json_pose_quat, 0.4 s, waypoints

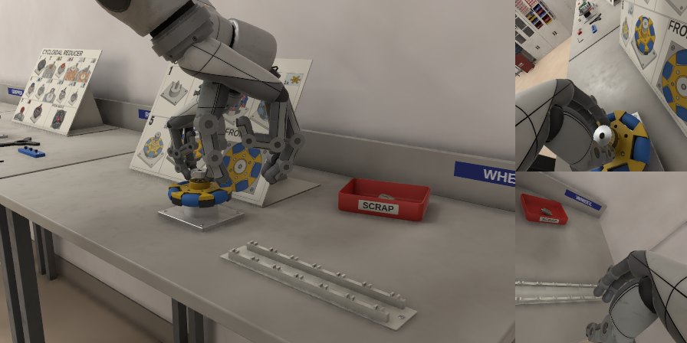R 449 -162 968, 0 0 -100, 98 -20 0, 38, tips 14 23 134, 25 78 136, 7 78 135, -11 44 71. L 491 148 884, 0 0 -100, 56 -83 0, 24, tips 15 -30 134, 26 -71 135, 6 -70 135, -11 -46 60. Camera 243 -661 1114, 39 88 -26, 91 -40 0
{"right": {"position": [0.449, -0.162, 0.968], "rotation": [0.000, 0.775, 0.633, -0.001], "gripper": 0.038, "thumb": [0.014, 0.023, 0.134], "index": [0.025, 0.078, 0.136], "middle": [0.007, 0.078, 0.135], "ring": [-0.011, 0.044, 0.071]}, "left": {"position": [0.491, 0.148, 0.884], "rotation": [0.002, 0.957, 0.291, -0.002], "gripper": 0.024, "thumb": [0.015, -0.030, 0.134], "index": [0.026, -0.071, 0.135], "middle": [0.006, -0.070, 0.135], "ring": [-0.011, -0.046, 0.060]}}

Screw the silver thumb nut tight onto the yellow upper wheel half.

{"right": {"gripper": 0.039}, "left": {"position": [0.490, 0.149, 0.885], "rotation": [-0.001, 0.844, 0.536, 0.001], "gripper": 0.028, "thumb": [0.015, -0.028, 0.134], "index": [0.026, -0.073, 0.135], "middle": [0.007, -0.072, 0.136]}}
